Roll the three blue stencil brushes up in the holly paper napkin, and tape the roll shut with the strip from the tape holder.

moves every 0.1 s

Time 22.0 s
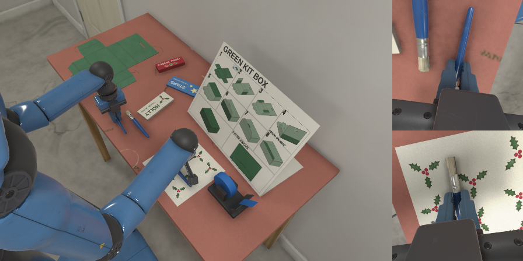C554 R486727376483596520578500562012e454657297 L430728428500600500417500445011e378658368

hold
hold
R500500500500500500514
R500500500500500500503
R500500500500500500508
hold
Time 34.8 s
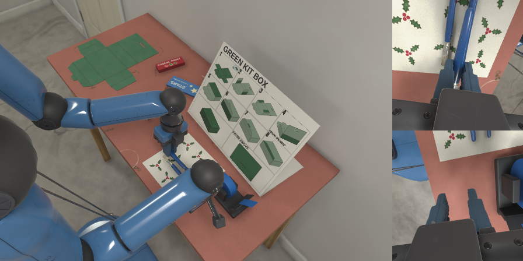C554 R503708336489598514578500562031e443658284 L483717384490599493423487438015e409654377

L519505478
L514508485
L508510491
L504511494
L503510497
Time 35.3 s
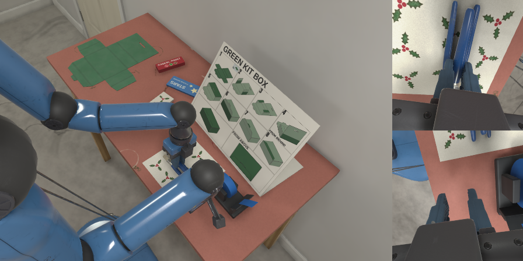C554 R503708336489598514578500562031e443658284 L489722377490599492423487438015e415652375

hold
L500501500
hold
hold
L500501500
L500503500
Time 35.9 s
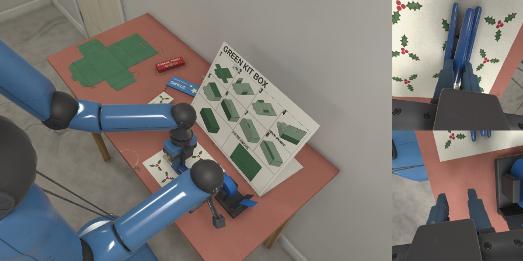C554 R503708336489598514578500562031e443658284 L489723377490599492423488438015e416651375

L500504500
L500503500500500500508
L501501500
L501500500500500500514
L500500500
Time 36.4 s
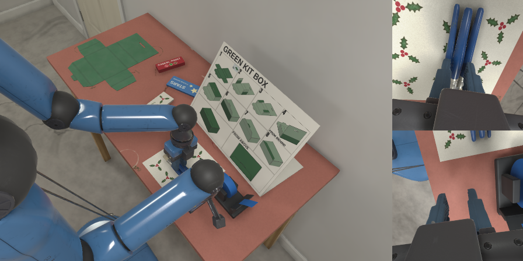C554 R503708336489598514578500562031e443658284 L489725377490599492423487438029e417651376

L500500500500500500496
hold
hold
hold
L499500500500500500496
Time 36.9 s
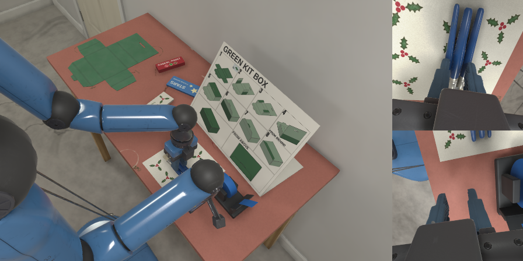C554 R503708336489598514578500562031e443658284 L489725377490599492423487438025e417651376

hold
hold
L500499500
hold
hold
L500500500500500500504
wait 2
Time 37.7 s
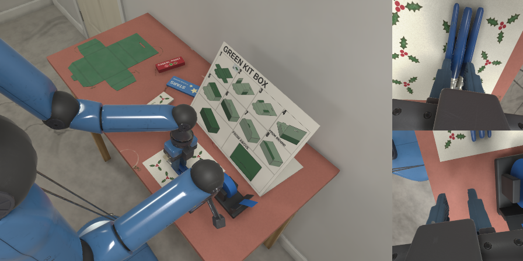C554 R503708336489598514578500562031e443658284 L489725377490599492423487438025e417651376

L500500500500500500497
hold
hold
R497502502499500499500 L500494500
R494505505498500498500 L499490500
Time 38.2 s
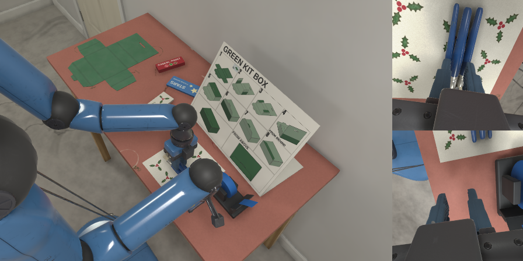C554 R502709337490599513578500562031e443658284 L489723377490599492423488438022e416651376

R491508509498500498500 L496490501501500499500
R489511513497500498503 L492492501501500498504
R487512515496500497500 L486495501502500496500
R487512516497500497500 L478497502504500495506
R486513514497500497497 L474498502505500495500
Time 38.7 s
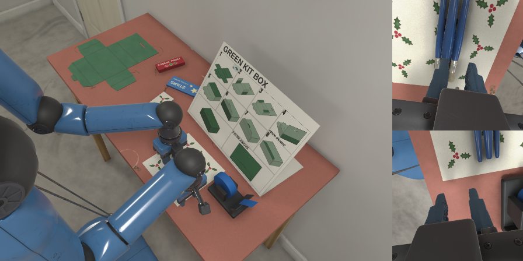C554 R496716345495600507578500562034e443658283 L482720378497600497422496437028e406655375

R486513514497500497500 L473500501504500496500
R485513515497500498500 L473503500502500498500
R485513515497500498500 L475507499
R487514513497500498500 L480511499
R491515509498500499500 L486514499
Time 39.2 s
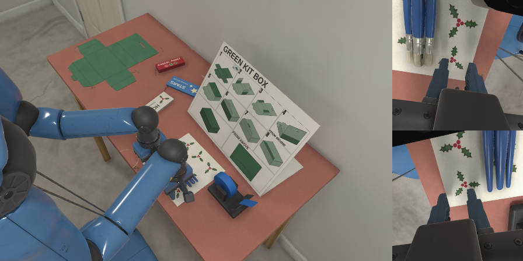C554 R488724352500600500578500562029e445658284 L468724378500600500422500437028e389658373

R496513505 L493513500
R498510502 L497510500
R499506500 L499505500
hold
L500500500
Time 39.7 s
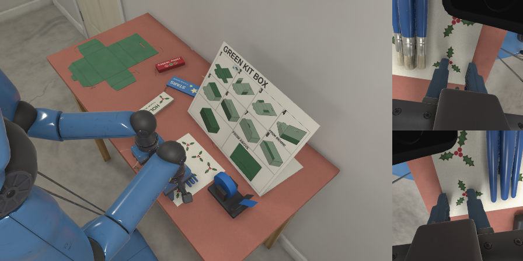C554 R487727353500600500578500562029e446658285 L467727378499600500422499437028e388658373

hold
hold
R501500501 L501501501
R502501501 L502501502
R502502501 L502502501
R501502501 L502502501
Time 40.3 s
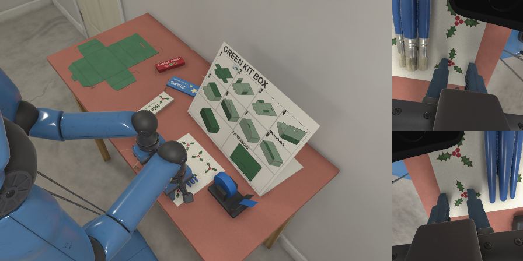C554 R488728353499600500578500562029e446658286 L468728378499600500422499437028e389658373

R501502500 L501502500
R501502500 L500503500
R500502500
hold
hold
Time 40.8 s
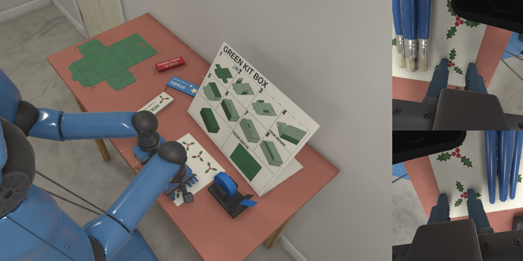C554 R488728353500600500578500562029e447658286 L468728379500600500422500437028e389658373

hold
hold
R500501500500500500496 L500502500500500500497
L500501500
L500501500500500500496
R500501499500500500497
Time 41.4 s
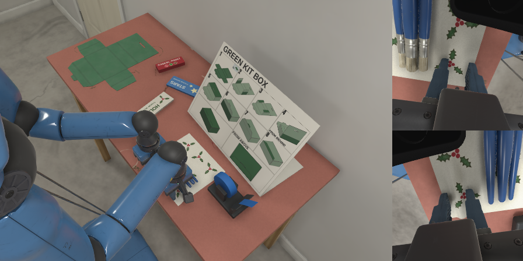C554 R488728353500600500578500562022e447658286 L468728379500600500422500437028e389658373

hold
hold
hold
hold
L500501501500500500497
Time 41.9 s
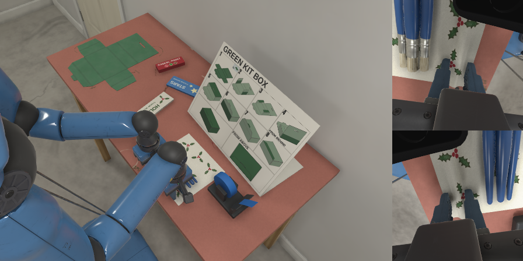C554 R488728353500600500578500562022e446658286 L468728379500600500422500437021e389658373

hold
R500501500 L499501500
hold
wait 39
R500501499500500500497 L499501500500500500497
L500501500500500500508
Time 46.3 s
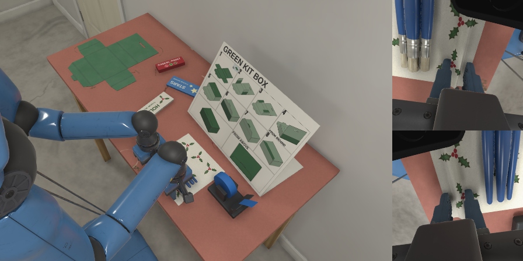C554 R488728353500600500578500562022e447658286 L468728379500600500422500437021e389658373

hold
L499501500
hold
hold
R500501500499500500497 L499501500500500501497
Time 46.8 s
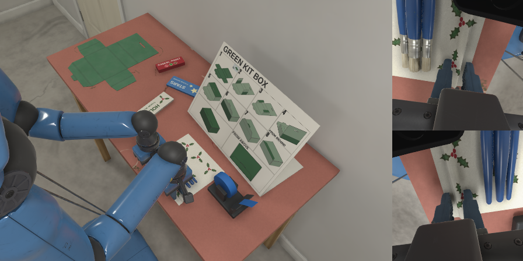C554 R488728353500600501578500562019e446658286 L468728379500600500422500437019e389658373

hold
hold
L500501500
hold
hold
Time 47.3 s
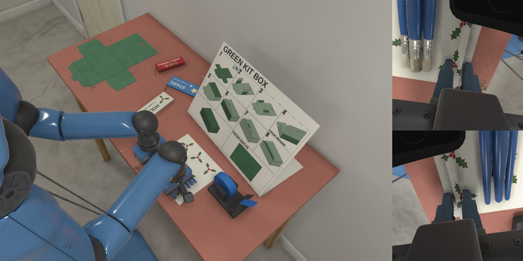C554 R488728353500600500578500562016e447658286 L468728379500600500422500437017e389658373

R500501500500500500497 L500501500500500500497
hold
hold
hold
R500501499500499500497 L500501500500500500497
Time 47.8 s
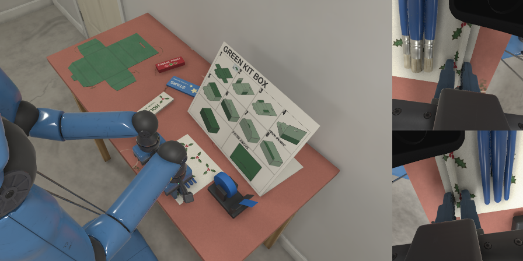C554 R488728353500600500578500562013e447658286 L468728379500600500422500437014e389658373

hold
R500501500500500500500
hold
hold
R500501499500500500497 L500501500500500500497
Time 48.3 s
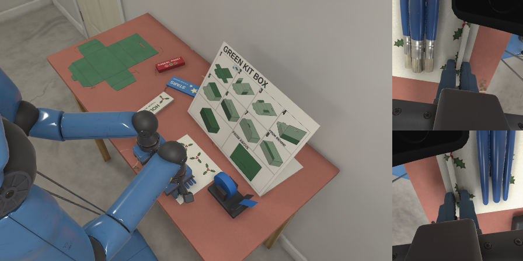C554 R488728353500600500578500562010e447658286 L468728379500600500422500437011e389658373

R500501499500500500508 L500501500500500500508
hold
hold
hold
R500501500500500500497 L499501500500500500497
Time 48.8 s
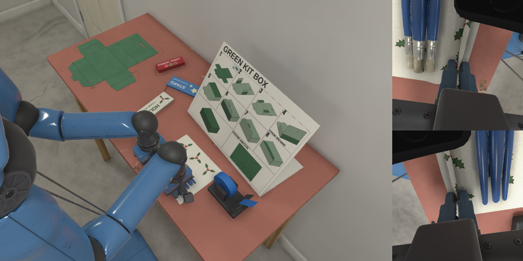C554 R488728353500600500578500563008e447658286 L468728379500600500422500437009e389658373

hold
hold
R500501499499500500507 L500501500500500500507
hold
hold
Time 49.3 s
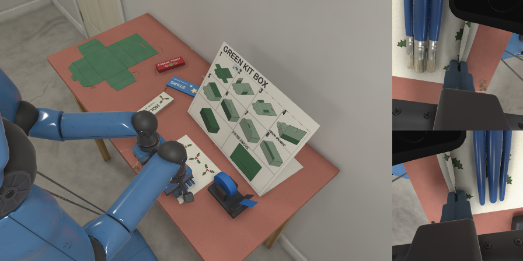C554 R488728353500600500578500563003e447658286 L468728379500600500422500437003e389658373

R500501500500500500504 L500501500500500500504
hold
hold
R500501499500500500497 L499501501500500500497
hold
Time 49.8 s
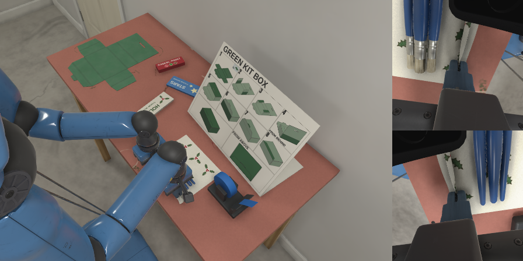C554 R488728353500600500578500563002e447658286 L468728379500600500422500437002e389658373

R500501500500500500504 L500501500500500501504
R500501500500500500497 L500501500500500501497
hold
hold
R500501499500500500505 L500501500500500500505
hold
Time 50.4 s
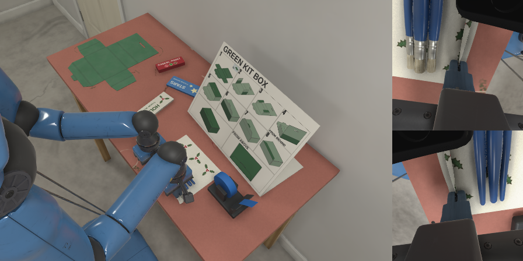C554 R488728353500600501578499563002e446658286 L468728379500600500422500437002e389658373

hold
hold
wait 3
R500500500 L499500501
R500499500 L500499501
R500497500 L500497501
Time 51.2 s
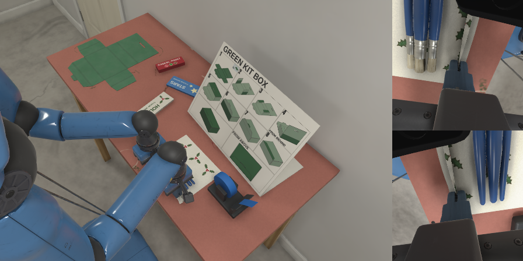C554 R488728353500600500578500563002e446658286 L468728379500600500422500437002e389658373

R500495501 L500495501
R501494501 L500494501
R501494501 L501493501
R502493501 L503493502
R503492502 L504493503
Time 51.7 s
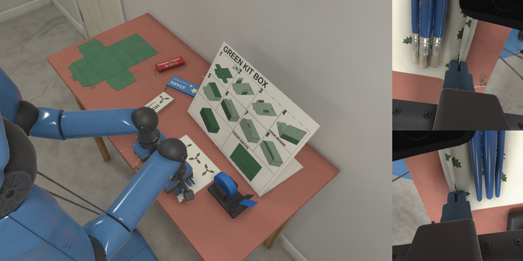C554 R489725354500600500578500563002e447658286 L469725379500600500422500437002e389658373

R504493503 L505494504
R505495504 L505495504
R506496504 L505495504
R506497504 L505496504
R506498504 L506497504
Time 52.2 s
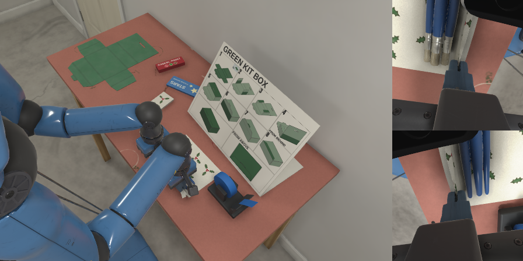C554 R492722356500600500578500563002e448658288 L472722382500600500422500437002e392657374

R506498505 L506498505
R507498506 L506499505
R507499505 L506500505
R506500505 L506500505
R506500505 L506500505
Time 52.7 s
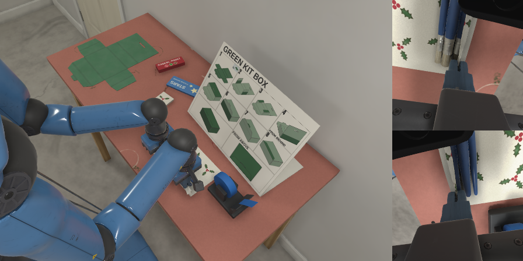C554 R495722359500600500578500563002e451658292 L475722384499600500422499437002e396657375

R506500505 L507500505
R506500505 L507499505
R507499505 L506500505
R506499504 L505501504
R504501503 L505500504
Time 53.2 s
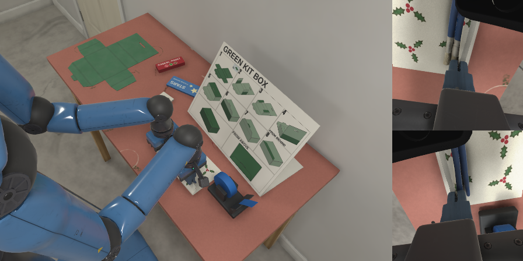C554 R499722362500600500578500563002e453657295 L479722387499600500422499437002e400656375

R504501503 L504500504
R503500502 L502500503
R502500501 L501500502
hold
hold
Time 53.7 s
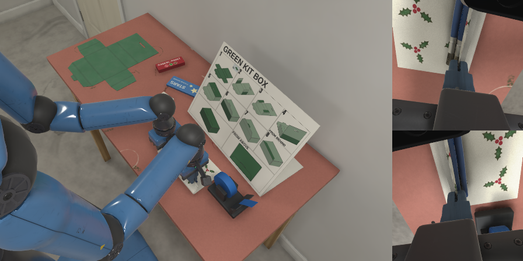C554 R500722363500600500578500563002e454657297 L480722388500600500422500437002e401656376

hold
hold
hold
hold
hold
